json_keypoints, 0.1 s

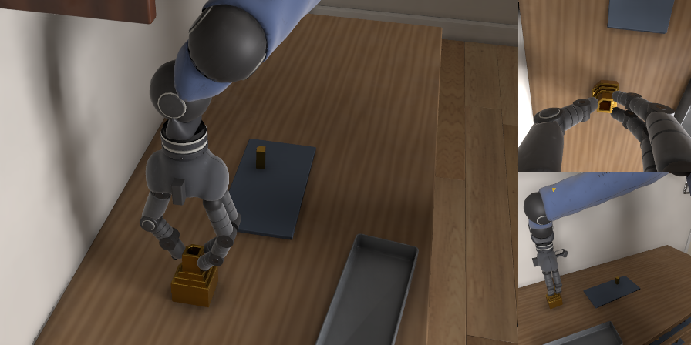R 784 1 88, -1 0 -100, -99 11 1, 21, tips 0 -22 176, 15 22 178, -15 21 178. Camera 635 784 833, 6 -79 -61, -100 -8 1
{"arm": {"points": [785.3, 0.1, 208.3, 804.4, -1.6, 88.1, 763.9, 2.8, 88.5], "thumb": [0.0, -21.7, 176.3], "index": [15.2, 21.8, 177.9], "middle": [-15.2, 21.3, 177.7]}}

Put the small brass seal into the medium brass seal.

{"arm": {"points": [784.9, -0.1, 205.4, 796.6, -1.0, 85.3, 771.0, 1.8, 85.6], "thumb": [0.0, -11.0, 172.0], "index": [15.2, 13.7, 174.8], "middle": [-15.2, 13.4, 174.9]}}
